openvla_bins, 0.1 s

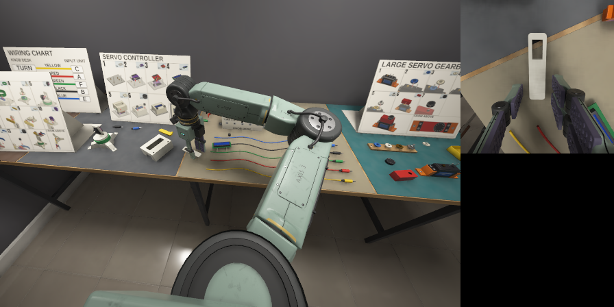R -135 -10 619, 0 67 74, 49 -65 58, 38. Base. Camera 481, 0 -67 -75

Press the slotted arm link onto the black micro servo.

128 129 129 128 128 128 82 128 128 128
